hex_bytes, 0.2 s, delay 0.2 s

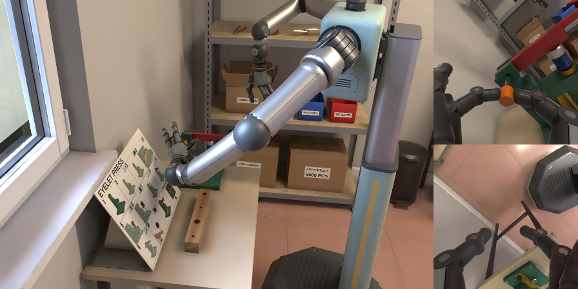R 193 741 1827, 0 100 0, 68 0 -74, 39, tips 0 -29 145, 23 102 129, 0 27 147, -23 102 129. L -107 755 1446, 6 2 100, 70 71 -5, 12, tips 0 17 129, 23 -78 145, 0 -12 131, -23 -84 143. Base. Camera 944, 1 47 88, 100 -1 0

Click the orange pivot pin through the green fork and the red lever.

800800800800800800B1A800800800800800800800800800800800800808804832800800800FFF800800800800800800800800800800800800800800800
